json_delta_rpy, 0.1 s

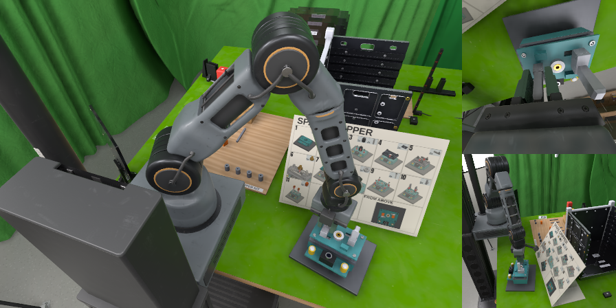R 186 -337 134, 1 0 -100, -23 -97 0, 23. Base. Camera -291 -300 851, 63 31 -71, 37 -93 -7

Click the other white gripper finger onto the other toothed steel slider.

{"arm": {"position": {"x": 0.1, "y": -0.3, "z": 1.1}}}
